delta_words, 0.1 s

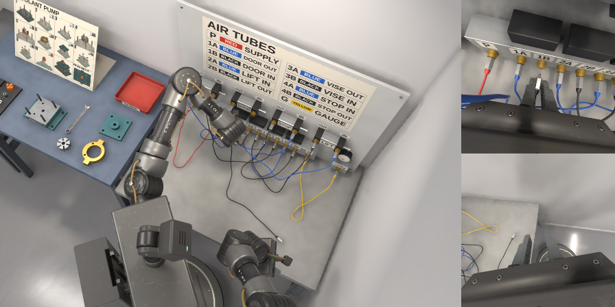R 213 1413 297, 47 88 -6, -12 0 -99, 28. L 98 1617 891, 20 84 51, 90 5 -44, 12. Base. Camera 1692, 4 90 44, 100 -5 0

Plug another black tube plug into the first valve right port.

R right 0 L right 4 up 1 away 9 close 12 B500500500
